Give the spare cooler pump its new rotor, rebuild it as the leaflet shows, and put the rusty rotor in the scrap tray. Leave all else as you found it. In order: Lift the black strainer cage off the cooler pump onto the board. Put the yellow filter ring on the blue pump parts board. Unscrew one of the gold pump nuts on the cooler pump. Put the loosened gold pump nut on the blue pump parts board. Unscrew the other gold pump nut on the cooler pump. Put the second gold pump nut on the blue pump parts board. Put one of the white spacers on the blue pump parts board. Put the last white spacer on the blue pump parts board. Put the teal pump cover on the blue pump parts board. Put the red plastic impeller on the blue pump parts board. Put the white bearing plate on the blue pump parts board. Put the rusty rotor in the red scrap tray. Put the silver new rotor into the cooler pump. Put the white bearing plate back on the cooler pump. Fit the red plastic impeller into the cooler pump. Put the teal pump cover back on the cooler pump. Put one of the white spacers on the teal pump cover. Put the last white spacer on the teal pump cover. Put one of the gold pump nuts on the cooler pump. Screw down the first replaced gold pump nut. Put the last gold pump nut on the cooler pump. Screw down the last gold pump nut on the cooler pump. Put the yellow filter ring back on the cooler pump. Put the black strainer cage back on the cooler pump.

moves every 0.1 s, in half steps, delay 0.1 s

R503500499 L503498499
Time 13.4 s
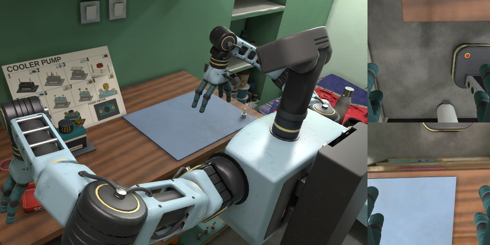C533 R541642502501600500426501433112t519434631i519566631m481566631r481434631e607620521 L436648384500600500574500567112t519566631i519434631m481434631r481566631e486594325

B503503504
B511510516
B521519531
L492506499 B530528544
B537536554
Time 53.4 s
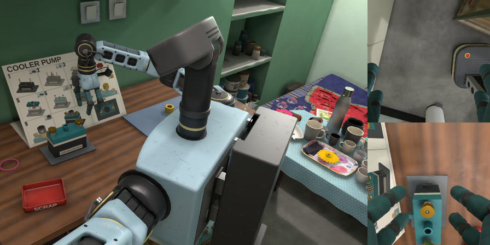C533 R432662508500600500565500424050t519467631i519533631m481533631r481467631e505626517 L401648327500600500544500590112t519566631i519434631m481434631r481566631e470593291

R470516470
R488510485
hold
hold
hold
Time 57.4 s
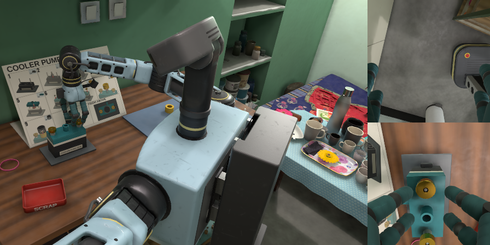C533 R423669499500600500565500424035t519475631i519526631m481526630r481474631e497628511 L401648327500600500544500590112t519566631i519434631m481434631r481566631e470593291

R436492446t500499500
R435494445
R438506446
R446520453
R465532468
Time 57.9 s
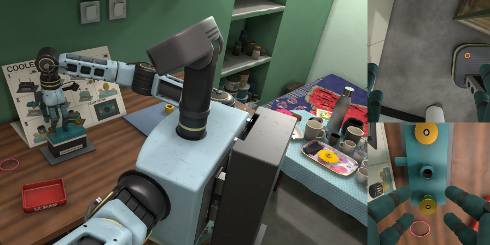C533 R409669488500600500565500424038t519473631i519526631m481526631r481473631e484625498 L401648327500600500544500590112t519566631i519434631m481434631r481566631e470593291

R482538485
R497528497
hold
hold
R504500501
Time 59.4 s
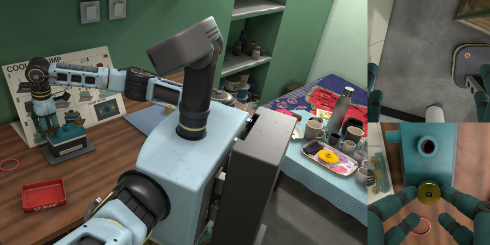C533 R404675484500600500565500424024t519480631i519520631m481519631r481482631e480627492 L401648327500600500544500590112t519566631i519434631m481434631r481566631e470593291

Rm500495500r500506500
Rm500494500r500506500
Rm500494500r500507500
Ri500499500m500494500r500506500
Rm500494500r500506500
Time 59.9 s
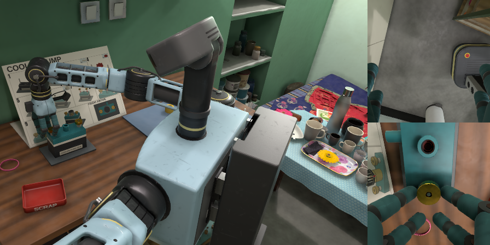C533 R404675484500600500565500424026t519479631i519521631m481512631r481489632e480627492 L401648327500600500544500590112t519566631i519434631m481434631r481566631e470593291

Rm500494500r500506500
Rt500502499i500498499m500498499r500503499
Rt500506499i500492498m500494497r500507497
Rt500509497i500487496m500489494r500511494
Ri500489497m500490496r500510495
Rt500507498i500489497m500491496
Rm500491496
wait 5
Ri500488496m500490495r500510495
hold
Rt500508498
Rm500490495
hold
hold
R504498501500494500500
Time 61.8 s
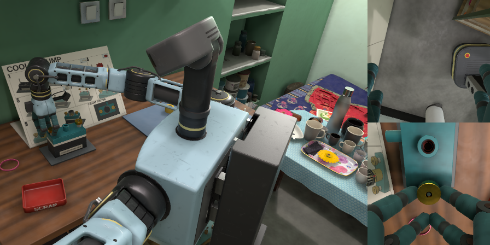C533 R404675484500600500565500424021t519482631i519519631m481506630r481495631e480627492 L401648327500600500544500590112t519566631i519434631m481434631r481566631e470593291

R504498501500480500500
R504498501500470500500
R504498501500464500500
R503498503500462500500
R501498503500462500500
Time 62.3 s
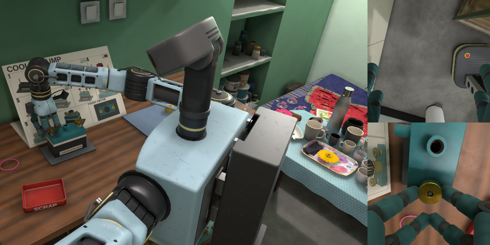C533 R404675484500600500578500437021t519484631i519520631m481506630r481495631e480627492 L401648327500600500544500590112t519566631i519434631m481434631r481566631e470593291

R501500503502462501500
R502500501501462503500t500503498i500485495
R503500503499462502500t500502499
R501500503500512500500
hold
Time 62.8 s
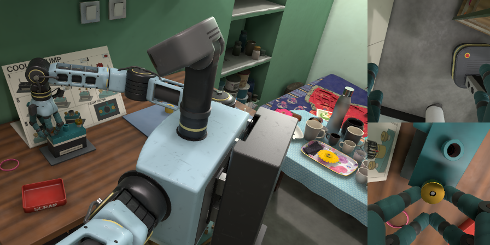C533 R404675483500600500592500460020t519486630i519522632m481506630r481495631e480627492 L401648327500600500544500590112t519566631i519434631m481434631r481566631e469593291

hold
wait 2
R502500501t500501500i500492498m500495498r500505498
Rt500501500i500501500m500499500r500499500
Rt500498500i500503500m500502500r500498500
Rt500496500i500504500m500504500r500497500
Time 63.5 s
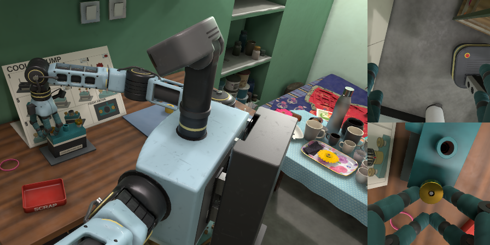C533 R404675483500600501586500449021t518485630i519522632m481507631r481494631e480627491 L401648327500600500544500590112t519566631i519434631m481434631r481566631e469593291

R504498501
Rt500500499
Rt500502500i500498500m500508500r500491500
Rt500501501i500495500r500490500
Ri500494499m500507500
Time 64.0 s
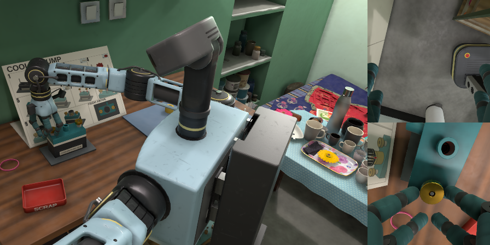C533 R404675483500600501586500449027t518482630i519525632m481512631r481490631e480627492 L401648327500600500544500590112t519566631i519434631m481434631r481566631e470593291

Rt500499501
Ri500495499
Ri500495499
Ri500494499
Ri500494499
Ri500493499
hold
Ri500492499
Ri500492498
Ri500492498
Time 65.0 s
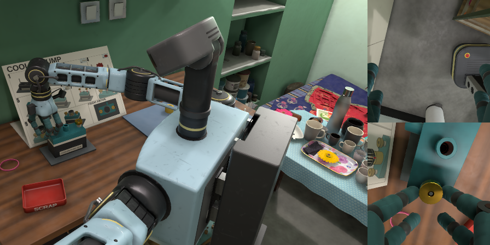C533 R404675483500600501586500449023t518482631i519521632m481518631r481482631e480627492 L401648327500600500544500590112t519566631i519434631m481434631r481566631e470593291

hold
Ri500491497
hold
R499500502500502500500
R499500504i500491497
R498500506500502500500i500490497
R500500506
R500498506i500489496
R502500501i500488496
hold
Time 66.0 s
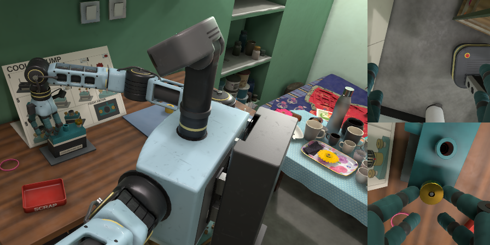C533 R404675484501600500585500448023t518482631i519521632m481518631r481482631e479627491 L401648327500600500544500590112t519566631i519434631m481434631r481566631e469593291

Ri500487496
Ri500487496
hold
R501498503500490500500i500487496
R501498503500474500500
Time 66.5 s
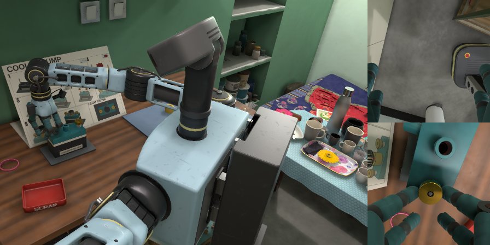C533 R404675483501600500585500448022t518482631i519520631m481518631r481482631e480627491 L401648327500600500544500590112t519566631i519434631m481434631r481566631e469593291

R501498503500462500500
R501500504500456500500i500486495
R501500504500452500500
R500500506499452502500i500485495
R500500506499460502500i500484495
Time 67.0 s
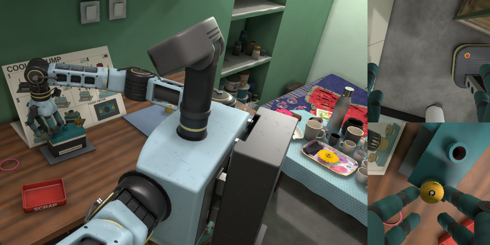C533 R404675483501600500597499475023t518482631i519521632m481518631r481482631e479627491 L401648327500600500544500590112t519566631i519434631m481434631r481566631e469593291

hold
R499500504502488501500
Ri500483494
hold
hold
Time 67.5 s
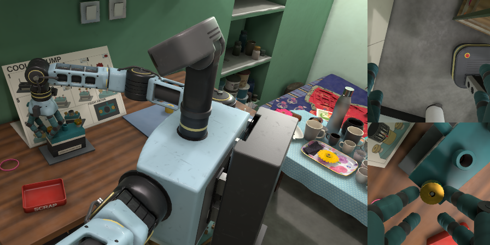C533 R404675483501600501599499488023t518482631i519521632m481518631r481482631e480626491 L401648327500600500544500590112t519566631i519434631m481434631r481566631e469593291

R499500504t500505500i500494498m500496500r500505500
R501500503i500497499
Rt500505500i500498499m500496500r500505500
R504498501500500500500t500501500i500498499m500496500r500505500
R504498501i500498499m500496500r500505500
Rm500496500r500505500
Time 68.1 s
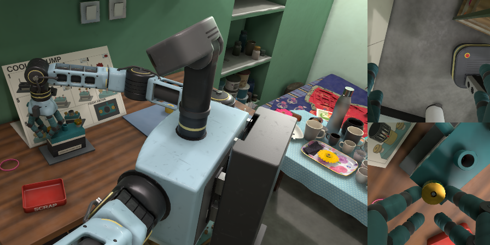C533 R404675483501600501599500488022t518486632i519524632m481514631r481488631e480626492 L401648327500600500544500590112t519566631i519434631m481434631r481566631e469593291

Ri500498499m500496500r500505500
Rm500496500r500505500
Ri500499500m500496501r500505500
Rm500496501
Rm500495500
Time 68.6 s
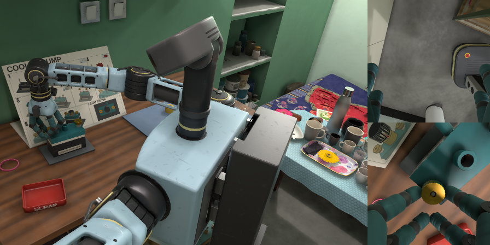C533 R404675483501600501599500488023t518485632i519524631m481509631r481494631e480626492 L401648327500600500544500590112t519566631i519434631m481434631r481566631e470593291

Rt500507497i500490497m500491495r500509495
Rt500513495i500480493m500483490r500518490
Rt500517492i500473489m500477485r500525484
Rr500523485
Rr500523486
Rt500516493m500478487
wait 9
R504498501499496502500
R506498502499486502500
R506498502500478500500
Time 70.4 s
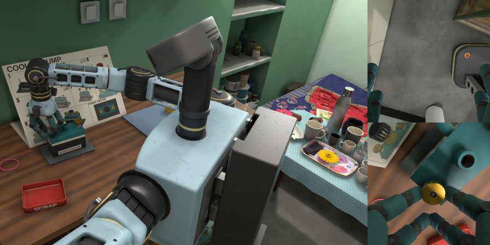C533 R404675483500600501599500490018t519488630i519522631m481506630r481496631e480626492 L401648327500600500544500590112t519566631i519434631m481434631r481566631e470593291

R504498501500474500500
R503498503500474500500
R504498501500474500500
R504498501500474500500
R501498503500474500500
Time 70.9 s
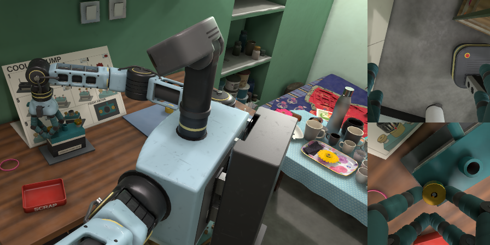C533 R405675483501600501600499509018t518489630i519523631m481506630r481496631e480626492 L401648327500600500544500590112t519566631i519434631m481434631r481566631e470593291

R503498503499474502500
R504498501499472502500
R503498503499472502500
R501498503500472500500
R503498503502474501500
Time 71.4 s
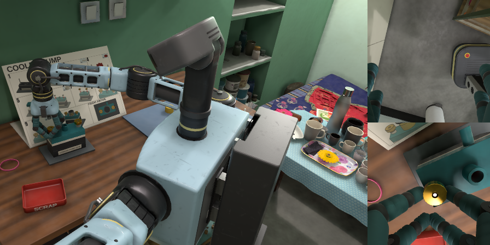C533 R406675483500600500596500529018t518490630i519524631m481506630r481496631e481626493 L401648327500600500544500590112t519566631i519434631m481434631r481566631e470593291

R503498503502474501500
R502498505499472502500t500513494
R501498504499472502500
R503498503499472502500
R505498504499472502500
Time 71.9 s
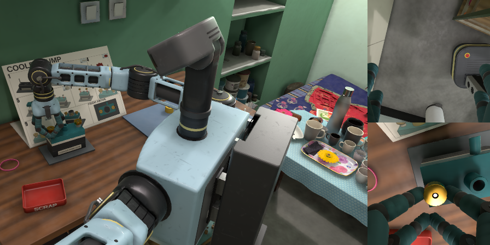C533 R406675483500600501588499548018t518490630i519524631m481506630r481496631e481626494 L401648327500600500544500590112t519566631i519434631m481434631r481566631e469593291

R502498505500472500500
R502498505500474500500
R501498504500474500500
R502498505499474502500
R502498507499472502500
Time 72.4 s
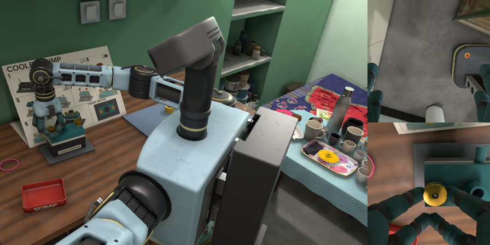C533 R407675483501600501577499564018t518490630i519524631m481506630r481496631e482626495 L401648327500600500544500590112t519566631i519434631m481434631r481566631e469593291

R502498507501472503500
R500498506501478503500
hold
R499498504500494500500
hold
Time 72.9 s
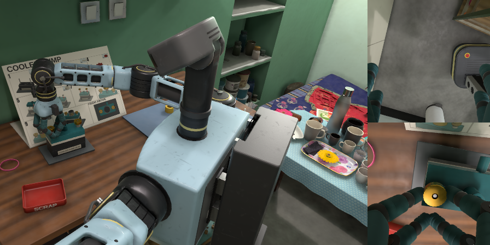C533 R407675484500600501566499575018t518490630i519524631m481506630r481496631e483626496 L401648327500600500544500590112t519566631i519434631m481434631r481566631e469593291

hold
hold
R500498506499484502500
R500498511499456502500
R499498515499432502500i499472489
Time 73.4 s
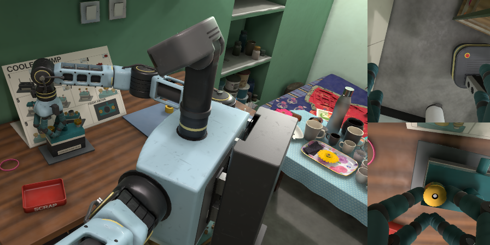C533 R408675484500600501561499579018t518490630i519524631m481506630r481496631e483626496 L401648327500600500544500590112t519566631i519434631m481434631r481566631e469593291

R497498516499420502500t501513494i499471488
R495498515499418502500i499472488
R493500514499416502500i499472488
R491500514499416502500i499472488
R488498511502416501500i499472489
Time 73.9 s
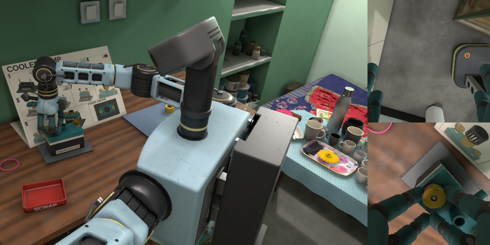C533 R407675487500600500505500600018t518489630i519523631m481506630r481496631e483626497 L401648327500600500544500590112t519566631i519434631m481434631r481566631e469593291

R486498510502416501500i499473489
R498498506500416500500t500514494i498477491r500523486
R509496503499416502500t500511495m500477487r500524486
R508496501499416502500m500476486r500525485
R501496503500416500500
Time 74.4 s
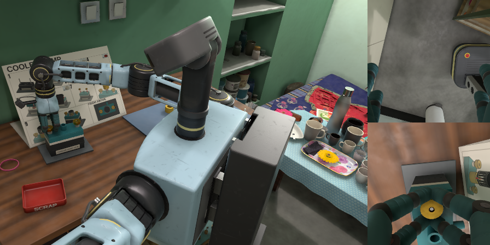C533 R405675488499600500444500583000t519498627i519509627m481506631r481496631e482625496 L401648327500600500544500590112t519566631i519434631m481434631r481566631e470593291

R496498501500416500500r500524486
R492498497500416500500r500525485
R493498495500432500500t499507497
R495498496500460500500t500497504i500508504m500498501r500501500
hold
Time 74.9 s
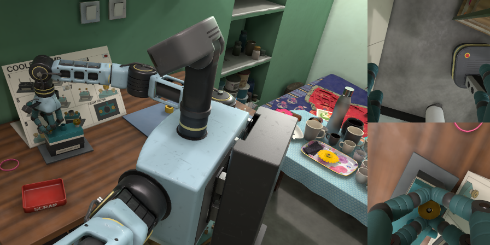C533 R404675488500600500407500537000t519497628i519509627m481506631r481495631e481624494 L401648327500600500544500590112t519566631i519434631m481434631r481566631e470593291

Rt500499502m500498500
R501500496t500502498i500493498m500489495r500513494
R501500496499500502500t500509494i500482492m500481489r500522488
Rt500512492i500475488m500475484r500528483
Rt500511494i500480490r500527484
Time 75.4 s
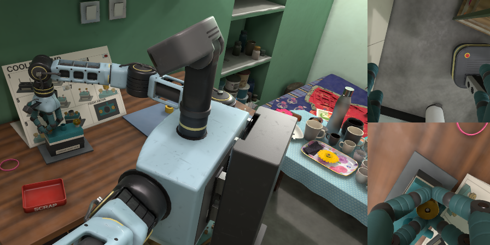C533 R404675488500600500406500534000t519498628i519509629m481505631r481494632e481624493 L401648327500600500544500590112t519566631i519434631m481434631r481566631e470593291

hold
R503498499500500500500
hold
hold
R501496498
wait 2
R501496498
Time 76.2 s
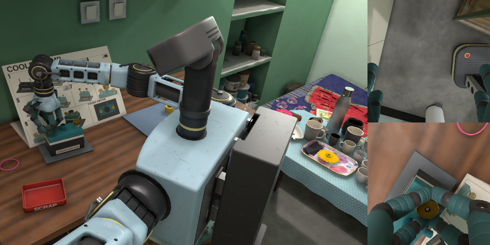C533 R404675488500600500406500533000t519498628i519508629m481504631r481494632e481624494 L401648327500600500544500590112t519566631i519434631m481434631r481566631e470593291

R503498499
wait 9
R503500499
hold
hold
R503500499r500526484
hold
hold
hold
R502498501500500500500t500509495i500483491m500478487r500524485
Rt500501499i500492496m500489493r500513492
Rt500490502i500504501m500506499r500496498
Rt499484502i500510502m500514500r500488499
Rt499486502
